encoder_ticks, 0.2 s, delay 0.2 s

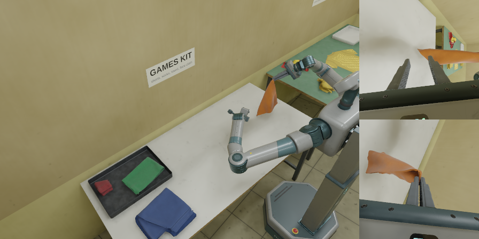R joints 75 37 -45 132 64 -96 -37, 592 -107 428, 63 38 -68, 62 28 73, 4. L joints 58 68 -62 123 95 -42 64, 564 194 256, 34 -73 -59, 16 -57 80, 50. Torso joints 765. Base. Camera -327 1374 1625, 60 -40 -70, -60 -80 -6
2899,2474,1534,3554,2780,951,1629,4,2707,2820,1338,3443,3127,1569,2780,50,765,0,0,2048

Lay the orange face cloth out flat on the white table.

2972,2426,1433,3517,2733,869,1839,5,2690,2814,1322,3503,2942,1603,2808,50,765,0,0,2048
